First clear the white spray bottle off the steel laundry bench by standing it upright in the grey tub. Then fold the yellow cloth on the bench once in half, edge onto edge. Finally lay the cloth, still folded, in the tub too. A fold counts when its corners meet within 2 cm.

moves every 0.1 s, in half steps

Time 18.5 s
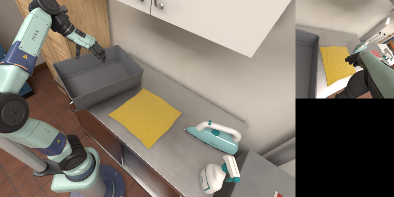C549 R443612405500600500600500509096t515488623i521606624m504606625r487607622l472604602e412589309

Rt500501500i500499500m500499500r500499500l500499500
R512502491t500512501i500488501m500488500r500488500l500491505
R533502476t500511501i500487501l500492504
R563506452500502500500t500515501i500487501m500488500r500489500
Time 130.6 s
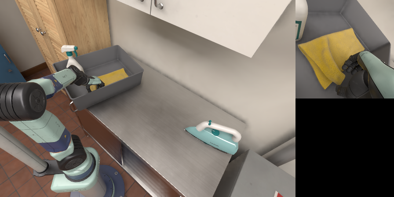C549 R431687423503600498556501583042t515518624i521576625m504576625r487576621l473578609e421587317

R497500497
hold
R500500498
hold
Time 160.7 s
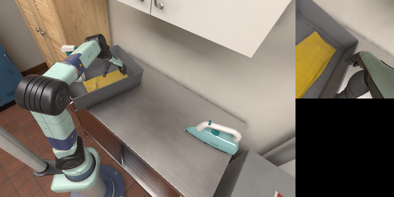C549 R464657433486598489579517559096t515489624i521603625m504605626r488605622l472604603e436588324

R609508581
R607508578
R599508573
R584506560
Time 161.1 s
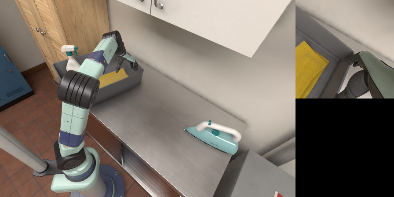C549 R479658444486598489579517559096t515489624i521603625m504605626r488605622l472604603e455593335

R564504547
R539502528
hold
hold
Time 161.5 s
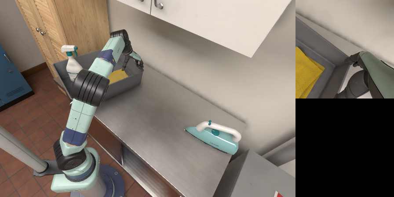C549 R487659450486599490579517559096t515489624i521603625m504605626r488605622l472604603e462596341

hold
hold
R485508514501504498500t500509501i500496500m500495500r500495500l500497502
R471518527503508495500t500515501i500490500m500489500r500489500l500492504
R458534541504512493500m500489500r500489500
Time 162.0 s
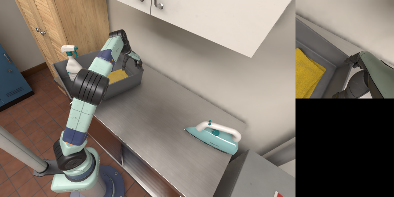C549 R485660452488599491581515557080t516500625i521594627m504597626r488598622l472599605e461596342

R457544543504514493500t499511500i500494499m500489500r500489500l500492504
R462552540506514492500t499511500i500493499m500488500r500489500l500494503
R470556532506514492500t500512500i500489500m500488500r500489500l500488503
R483558523504514493500t500505500i500489500m500488500r500489500l500490502
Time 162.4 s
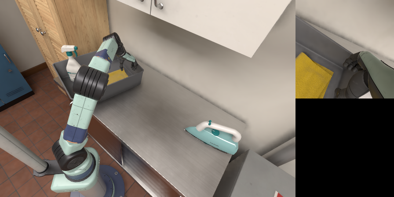C549 R480667457491599494585511552059t515512625i521586626m504585626r488586622l472590609e460598349

R491562514504512493500t500503500i500490500m500495500r500495500l500490500
R496562511504512493500t500502500i500495500m500495500r500495500
R498564509504510493500i500497500
R499562506504512493500t500499500m500499500
